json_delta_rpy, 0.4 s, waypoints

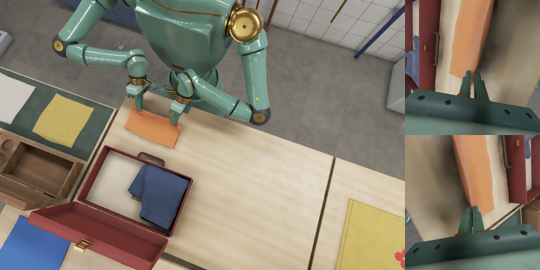R 383 -85 42, 57 13 -81, 82 0 57, 5. L 384 80 42, 56 -12 -82, -82 1 -57, 9. Base. Camera 683 327 1060, -27 -11 -96, -38 93 0

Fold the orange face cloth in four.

{"right": {"position": {"x": -11.2, "y": 1.3, "z": -10.1}, "rotation": {"roll": 0.0, "pitch": -1.0, "yaw": 0.0}, "grip": 0.05}, "left": {"position": {"x": -10.6, "y": -0.6, "z": -9.5}, "rotation": {"roll": -0.2, "pitch": -0.8, "yaw": 0.0}, "grip": 0.06}, "base": {"forward": -0.1, "left": -0.2, "turn_left": 0.0}}
